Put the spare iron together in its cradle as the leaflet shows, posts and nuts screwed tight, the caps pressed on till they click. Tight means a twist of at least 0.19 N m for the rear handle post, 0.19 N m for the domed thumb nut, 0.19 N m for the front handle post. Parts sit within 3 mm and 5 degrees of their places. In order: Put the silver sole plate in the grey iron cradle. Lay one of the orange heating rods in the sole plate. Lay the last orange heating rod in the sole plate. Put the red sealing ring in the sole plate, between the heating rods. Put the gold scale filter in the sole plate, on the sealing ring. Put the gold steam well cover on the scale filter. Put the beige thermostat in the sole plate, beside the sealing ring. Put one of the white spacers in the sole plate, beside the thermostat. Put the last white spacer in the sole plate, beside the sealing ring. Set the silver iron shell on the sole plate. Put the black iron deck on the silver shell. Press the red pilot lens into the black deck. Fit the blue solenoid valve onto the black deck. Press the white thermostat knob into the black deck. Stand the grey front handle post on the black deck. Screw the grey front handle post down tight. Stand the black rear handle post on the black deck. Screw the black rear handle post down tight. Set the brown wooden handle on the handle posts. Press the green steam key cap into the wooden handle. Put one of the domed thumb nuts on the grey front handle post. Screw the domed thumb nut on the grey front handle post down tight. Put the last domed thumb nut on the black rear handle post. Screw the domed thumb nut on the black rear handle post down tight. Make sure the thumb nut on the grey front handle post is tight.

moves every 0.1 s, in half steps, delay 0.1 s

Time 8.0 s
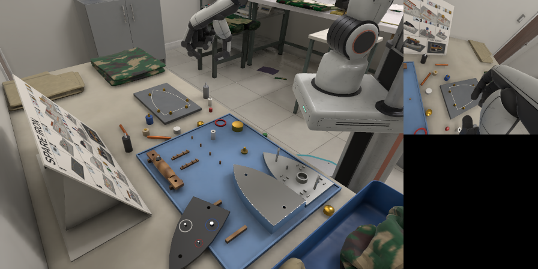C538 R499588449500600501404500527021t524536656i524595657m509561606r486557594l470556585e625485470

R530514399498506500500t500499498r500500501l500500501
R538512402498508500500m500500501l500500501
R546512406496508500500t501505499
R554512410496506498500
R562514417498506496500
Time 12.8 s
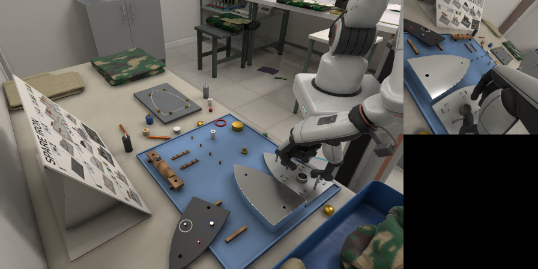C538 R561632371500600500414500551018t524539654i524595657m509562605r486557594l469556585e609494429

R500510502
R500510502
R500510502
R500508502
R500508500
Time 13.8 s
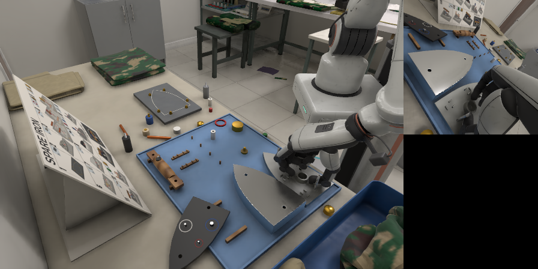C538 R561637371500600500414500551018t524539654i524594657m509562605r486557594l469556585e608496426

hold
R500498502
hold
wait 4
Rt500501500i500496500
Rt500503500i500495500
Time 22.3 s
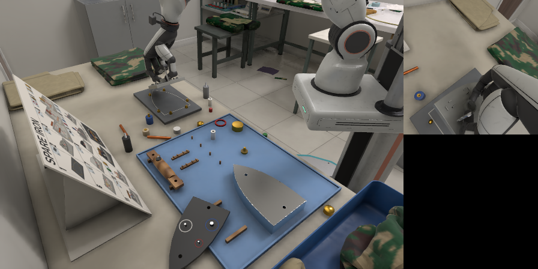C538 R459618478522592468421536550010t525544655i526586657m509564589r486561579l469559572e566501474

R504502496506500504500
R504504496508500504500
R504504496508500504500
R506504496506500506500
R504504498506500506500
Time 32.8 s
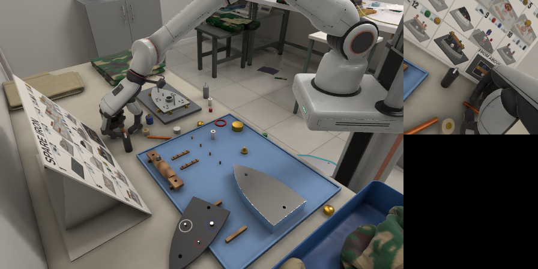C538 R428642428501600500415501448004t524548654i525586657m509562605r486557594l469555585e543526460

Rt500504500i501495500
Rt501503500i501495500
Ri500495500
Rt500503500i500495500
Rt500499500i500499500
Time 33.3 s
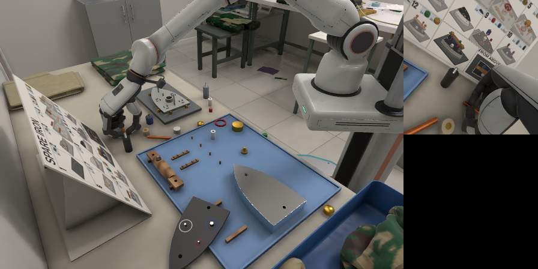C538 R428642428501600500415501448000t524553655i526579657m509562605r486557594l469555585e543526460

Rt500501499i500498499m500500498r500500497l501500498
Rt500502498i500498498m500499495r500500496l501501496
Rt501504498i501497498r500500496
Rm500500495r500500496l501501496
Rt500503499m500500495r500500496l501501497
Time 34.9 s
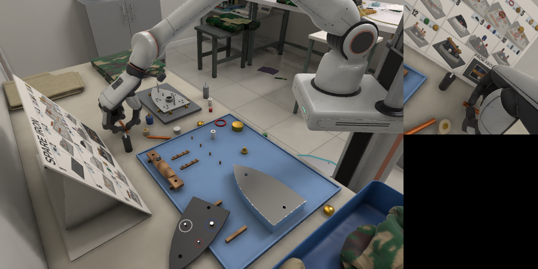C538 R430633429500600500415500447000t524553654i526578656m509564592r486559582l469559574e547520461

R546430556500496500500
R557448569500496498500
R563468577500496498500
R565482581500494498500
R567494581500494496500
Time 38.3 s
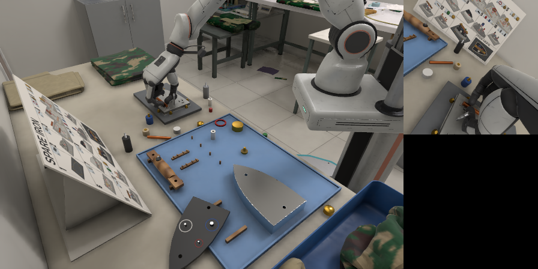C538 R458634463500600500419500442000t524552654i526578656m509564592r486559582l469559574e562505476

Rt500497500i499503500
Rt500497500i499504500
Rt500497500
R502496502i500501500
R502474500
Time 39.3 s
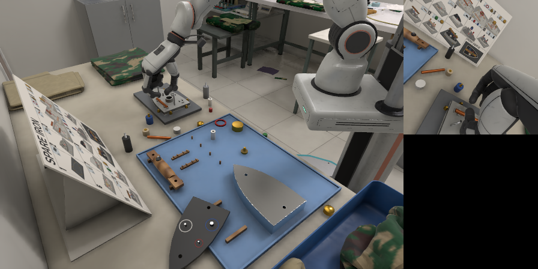C538 R458623462500600500410500457003t524549654i526584656m509563599r486558588l469557579e570499473

R499478484500534500500m499500503r500500503l501498504
R501482482502530500500r500500503l500500502
R501484482502526500500m500500503r500500503l500500502
R499490482502522500500m500500503r500500503
R499492484502522500500m500500503
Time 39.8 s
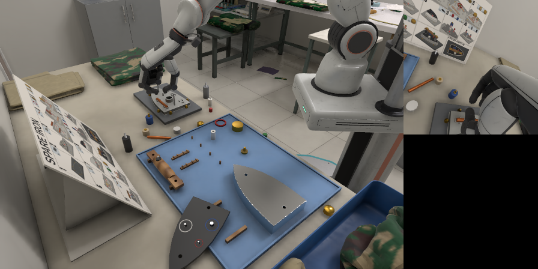C538 R457619457500600499401500483003t524549654i526584656m509562603r486557593l469556585e574496468

R501494484500522500500m500500503
R501492484500520500500
R501496484500520500500m500500501
R499496484502520500500
R501496484502522500500
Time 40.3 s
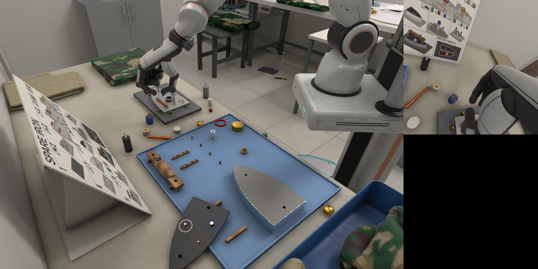C538 R457618452501600499400501503002t524549654i526584656m509562605r486557594l469556585e575496464

R501496480500524500500
R499498478500526500500
R499500476502530500500
R499500474502534500500
R499502472500536502500
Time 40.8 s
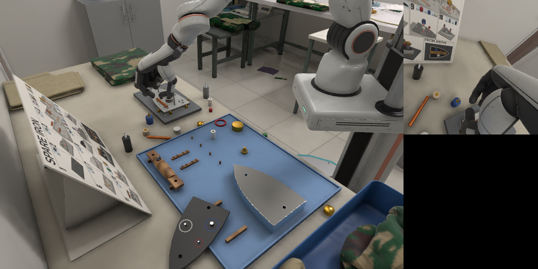C538 R456618446501600499405501530002t524549654i526584656m509562605r486557594l469556585e574497459

R497502472500538502500
R499504472502538500500
R499504470502536498500
R501506472500536498500
R501506472500536500500
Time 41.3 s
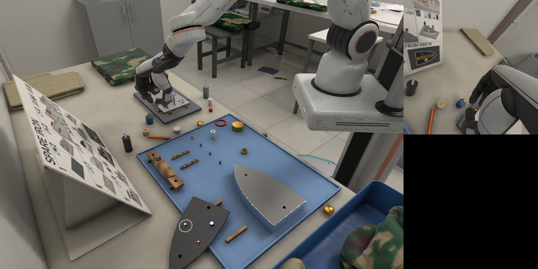C538 R455619438500600499421500562002t524549654i526584656m509562605r486557594l469556585e569501451

R499508472500536500500
R499510472500536498500
R499514474500536498500
R499514476500536498500
R499514476500534500500
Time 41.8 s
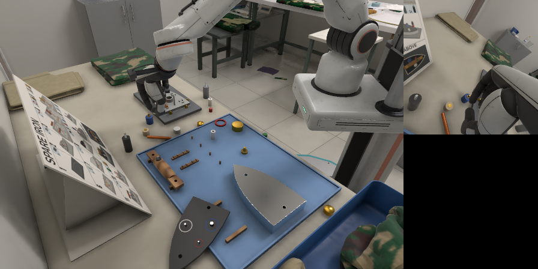C538 R454622431499600499448500585002t524549654i526584656m509562605r486557594l469556585e561510443

R499518476500534500500
R499520478500536498500
R499522482500536498500
R499522486500534500500
R501524486500536500500
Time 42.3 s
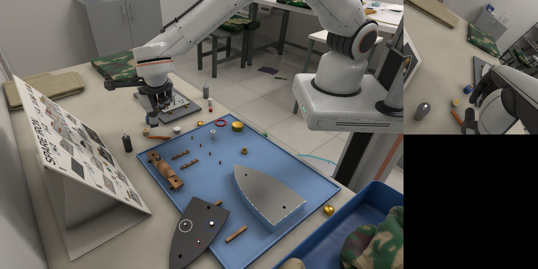C538 R453628425499600500480500598002t524549654i526584656m509562605r486557594l469556585e552523435

R500526490500536500500
R500528494498536500500
R502530498498530498500
R502530498500522498500
R502522500500512500500
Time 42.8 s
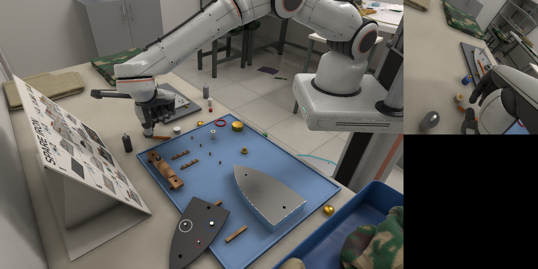C538 R453636423500600500510500600002t524549654i526584656m509562605r486557594l469556585e544539432

hold
hold
hold
Rt500499500i499502500
R502500502t500498500i499503500
R504504502
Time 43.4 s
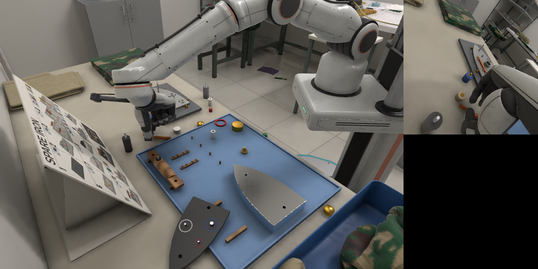C538 R453637423500600500512500599004t524548654i525586656m509562605r486557594l469556585e543540432

R504508504
R504508502
R504508502
R502508502
R502510502
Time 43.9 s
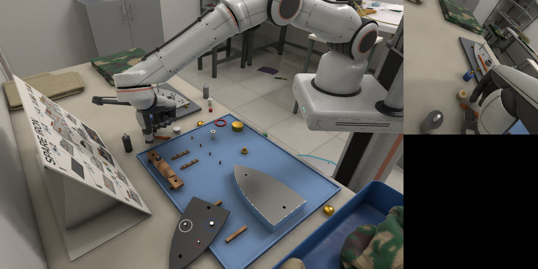C538 R454640423500600500512500599006t524547654i525587656m509562605r486557594l469556585e543540432

R502510502
R502508500
R502504500
R502502502
R502502502
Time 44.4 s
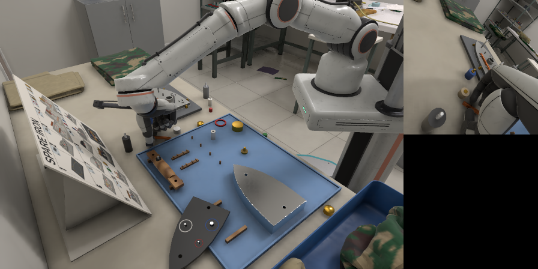C538 R454643423500600500511500599006t524547654i525587656m509562605r486557594l469556585e543542431

hold
R502502502i500500501
R502498502
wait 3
Ri499501501
hold
Rt500505501i500496501
hold
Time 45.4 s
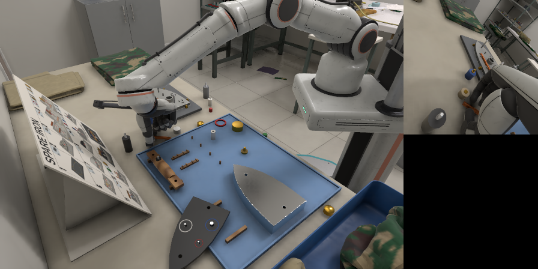C538 R454642423499600500511500599005t524547654i525586656m509562605r486557594l469556585e543542431

Rt500504500i500495500
R502500500t500503500i501495500
Rt500503500i501495500
Rt500503500i500495500
Rt501500499i500499500
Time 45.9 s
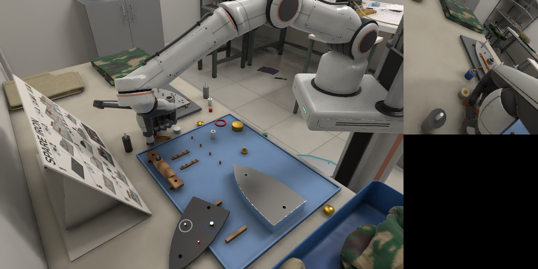C538 R454642423499600500512500599000t524553655i526579657m509562605r486557594l469556585e543542431

Rt500502498i500498499m500500497r500500498l501500498
Rt501503498i501498498m500499495r500500496l501501496
Rt500504498i500497498m500500495r500500496
Rm500500495r500500496l501501496
Rt500503499i500497499m500500496r500500496l501501497
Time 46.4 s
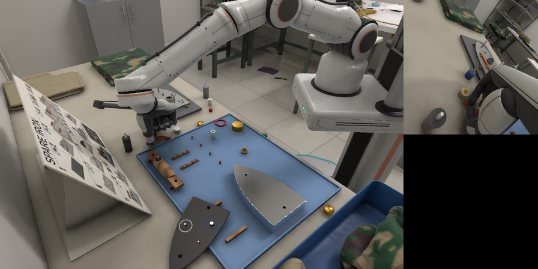C538 R454643423500600500512500599000t524554654i526578656m509562599r486557589l470557580e543542431

Rm500500496r500501496l500501497
R502486502500498500500m500500496r500501496l500501497
R500464502500492500500
R500450504498484500500m500501497r499501497l500501497
R504448506498474500500
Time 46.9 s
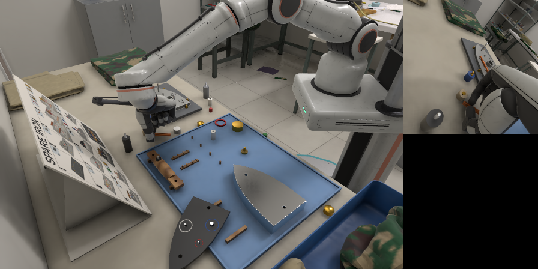C538 R453637423500600499505501600000t524554654i526578656m509562593r486558583l470558576e545536432

R506452510500466500500
R505456512502464502500m500501499r500502499
R507458514500464502500
R509458518500464500500
R509458522500464500500
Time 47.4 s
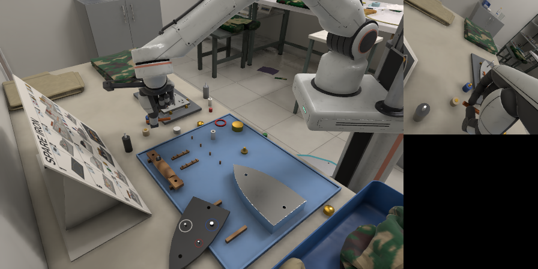C538 R455625427500600499471501596000t524554654i526578656m509564592r486560582l469559574e555518438

R511462526500464500500
R513466531500464500500
R513470535500464502500
R515472535500466502500
R514474537500466500500
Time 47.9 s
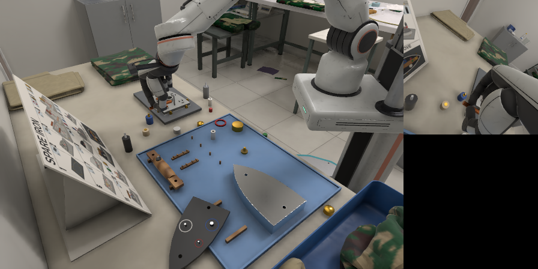C538 R458617434500600499440501580000t524554654i526578656m509564592r486560582l469559574e567504447

R514478539500464500500
R516480543500464502500
R516482541500464502500
R516484541500464500500
R516488543500464500500
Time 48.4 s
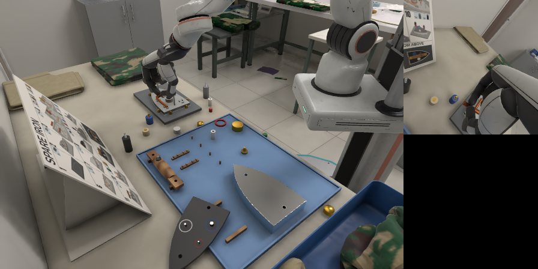C538 R461612445500600500416500554000t524554654i526578656m509564592r486560582l469559574e578495456

R516490543498466502500
R516490543498464500500
R516492543500464500500
R514494541500468500500
R513496535498474500500
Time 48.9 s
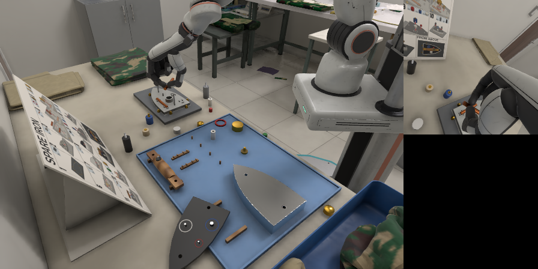C538 R465611456501600500403501522000t524554654i526578656m509564592r486560582l469559574e586491464

R511498530498476500500
R511500526500478500500
R509502524500480500500
R509504522498480500500
R509504522498480500500
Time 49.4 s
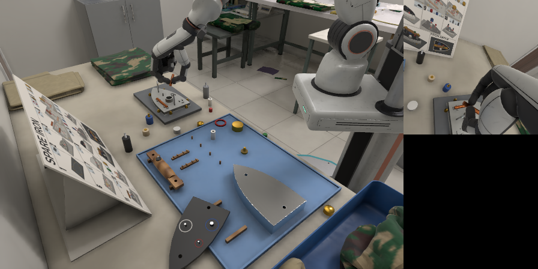C538 R468611463501600500400501501000t524554654i526578656m509564592r486560582l469559574e587490468

R511506522500480500500
R511510520500480500500
R509512520498478500500
R509512522498476500500
R509518522500474500500
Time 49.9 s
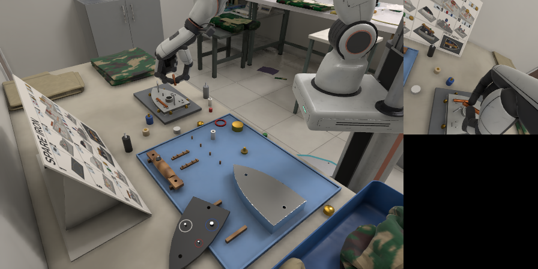C538 R470615469501600500402501480000t524554654i526578656m509564592r486560582l469559574e585491471

R507524520500472500500
R507532518498468502500
R505534516498464502500
R506538510500462500500
R504542506500464500500
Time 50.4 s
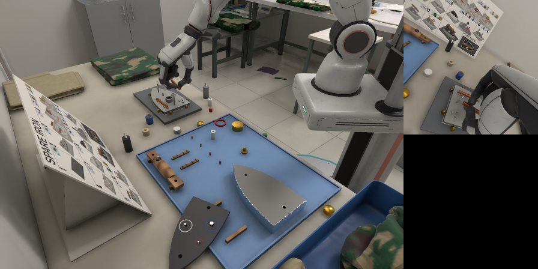C538 R471624473501600500413500451000t524554654i526578656m509564592r486560582l469559574e577495477

R504542504500478500500
R504540504498490500500
R502524502
R502508500
hold
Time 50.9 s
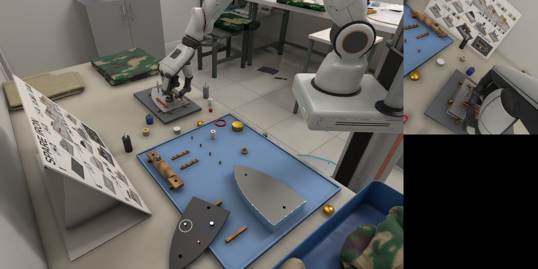C538 R471632473501600499419500441000t524554654i526578656m509564592r486560582l469559574e570500479

hold
Ri501496498
R504502500
R506506500
R504508502
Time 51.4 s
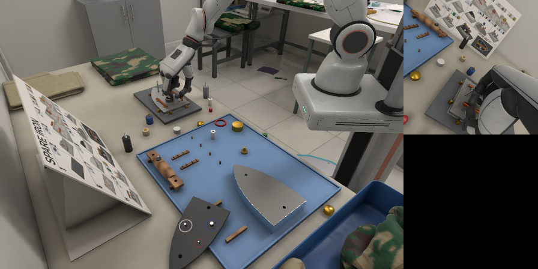C538 R472633473501600499419500441000t524554654i526578656m509564592r486560582l469559574e570500479

R502508502
hold
R502502500
R502502500
R502504500
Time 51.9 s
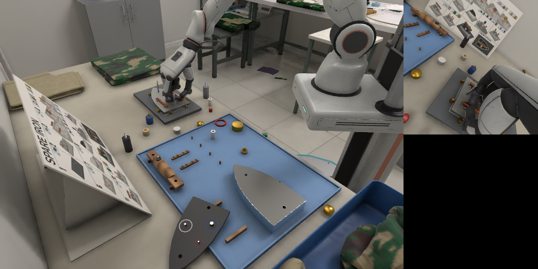C538 R472634473500600499419500441000t524553654i526578656m509564592r486560582l469559574e569500480

R502498500
hold
hold
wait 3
Rt500502500i500498499
Rt500501500i500499500
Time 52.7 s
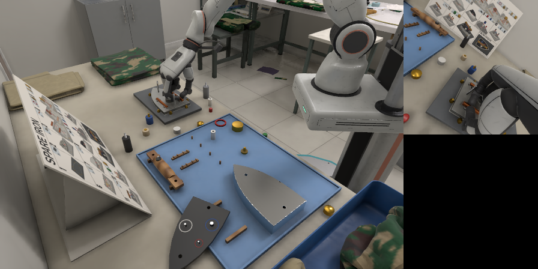C538 R472634473501600499419500441000t524553654i526578656m509564592r486560582l469559574e569500480

Rt500499500i500501500
Rt500498500i500502500
Rt500497500i500503500
Rt500497500i500503500
Ri499503500
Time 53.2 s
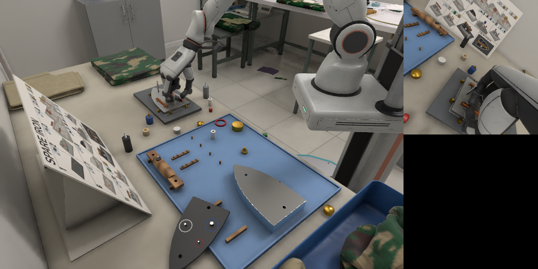C538 R472634473501600499419500441000t524551655i526580656m509564592r486560582l469559574e569500480

hold
Ri499502500m500499504r500499502l500499502
Rm500500503r500497505
R502486500m500497507r500497506l501497505
R502460500m500497507r500497505l501499504
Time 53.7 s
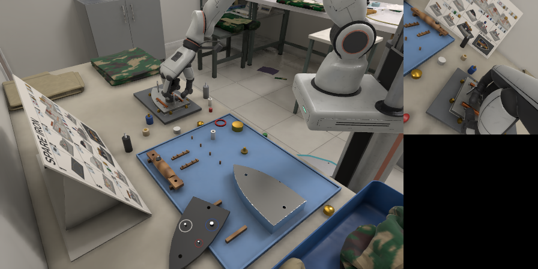C538 R472634473501600499419500441003t524549655i525584656m509563595r486558585l469558576e570500480

R510436492m500498506r500498504
R529428475502496500500r500500503l500500502
R552442456502494500500m500501503r500500503l500500502
R571468439500492498500l500500502
R579492431498490498500m499501502r500501502l500500502
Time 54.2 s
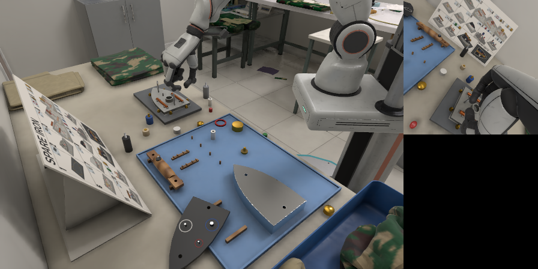C538 R480619467499600500421500439002t524549655i525584656m509560603r486556591l469556581e585491474

R581504429498490498500m499501502r500501502l501500502
R583512430500490498500
R581520431500490498500m500501502l501499501
R573532437498490498500l500499501
R564548447498490498500
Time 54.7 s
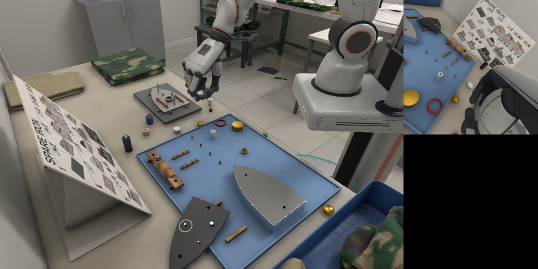C538 R501622448500600501426500432002t524549655i525584656m509561605r486557594l470556584e598487469

R548556462498492498500
R525552479
R508538492498498500500
hold
R502502502
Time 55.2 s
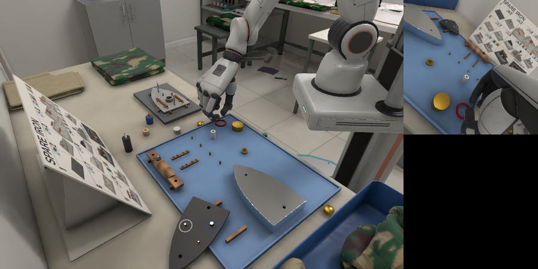C538 R510635440501600500430501429002t524549655i525584656m509561605r486557594l470555584e592489468

hold
hold
R500500500500496500500t500495500i499505500
R502502500500490500500t500489500i499511500
R502506500500490500500t499484502i498515500
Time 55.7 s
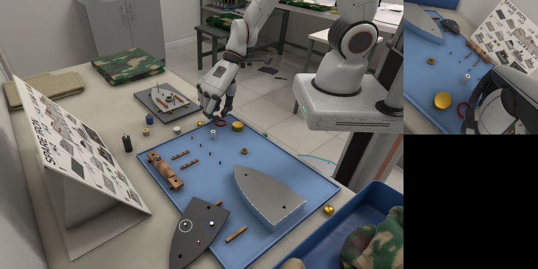C538 R510635440500600500432500427007t524546655i525587656m509562606r486557594l470555584e591489468

R502506502t499488500
R502506500
R502508500
R502510500
R502510500
